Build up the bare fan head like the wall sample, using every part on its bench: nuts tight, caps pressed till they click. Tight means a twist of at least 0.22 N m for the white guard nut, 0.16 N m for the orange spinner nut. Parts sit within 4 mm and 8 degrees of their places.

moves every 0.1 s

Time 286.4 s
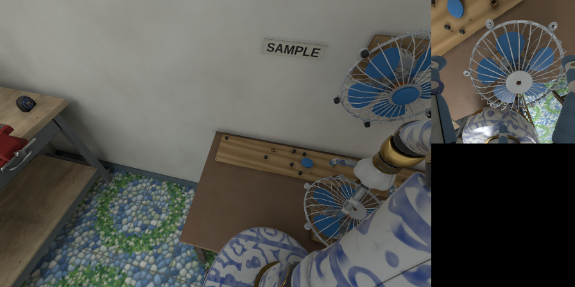C551 R605643323502600500532499405142t500402635i587550635m414550635e557534272

R481509554500493500500t500511509i490494508m511494509e511509528
R481522552500495500500t500510507i490494507m511494508
R479527549501497500500t500511507i489494508m512493508
R475527547t500511504i490494506m512493505
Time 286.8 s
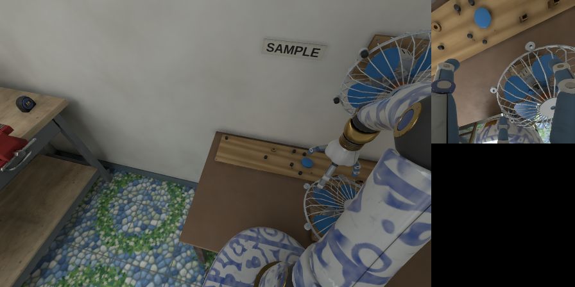C551 R596651344502600499538498408142t500414645i576544643m426543644e562539286

R472529545t500508503i491495504m510494503
R474533541t500507501i490494502m508495501
R485542533i491495501m509494500
R497550525t500504500i489494500m511494500
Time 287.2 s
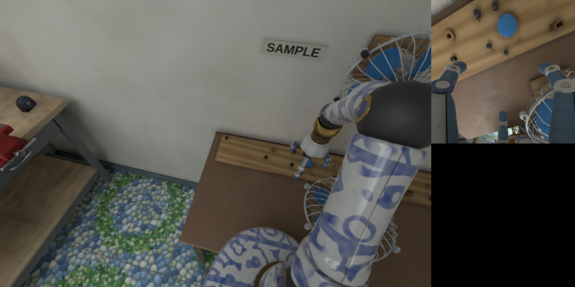C551 R588667360502600499538498408132t500423647i564537647m438536646e563548302

R510554517t500506500i490494500m511494500
R518552510t500510500i490494500m511494500
R519541504t500510500i490494500m511494500
R515528501t500509500i490494500m511494500
